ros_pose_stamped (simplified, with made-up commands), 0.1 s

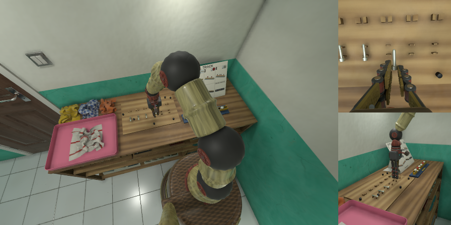R 560 147 82, 0 0 -100, 0 -100 0, 13. Base. Camera 45 178 931, 50 -13 -85, -25 -97 0
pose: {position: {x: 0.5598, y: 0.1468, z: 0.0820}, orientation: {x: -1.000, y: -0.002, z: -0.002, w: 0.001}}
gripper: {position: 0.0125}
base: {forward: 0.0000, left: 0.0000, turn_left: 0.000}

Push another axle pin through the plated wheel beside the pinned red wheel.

pose: {position: {x: 0.5391, y: 0.1111, z: 0.0866}, orientation: {x: -1.000, y: -0.002, z: -0.001, w: 0.000}}
gripper: {position: 0.0074}
